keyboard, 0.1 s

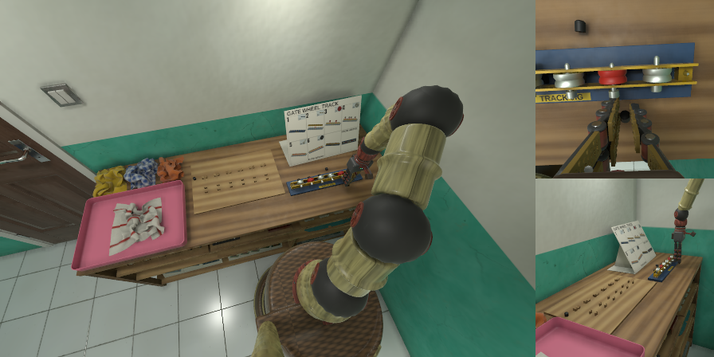R 406 884 524, 0 100 0, 97 0 24, 14. Base. Camera 934, 0 85 52, 100 0 0

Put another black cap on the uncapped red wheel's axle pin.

> w1 x3
